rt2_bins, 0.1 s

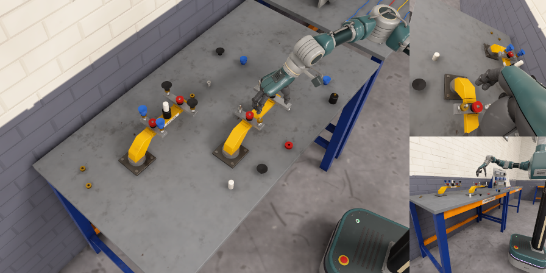R 600 94 1086, 0 0 -100, 67 74 0, 89, tips 15 -7 124, 24 98 126, 7 98 126, -10 40 66, -22 39 59. Base. Camera 361 972 2155, 29 -50 -82, -88 -48 -2

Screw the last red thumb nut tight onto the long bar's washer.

0 121 126 114 128 128 139 75 128 130 129 128 124 129 128 123 128 128 128 128 128 128 128 128 128 128
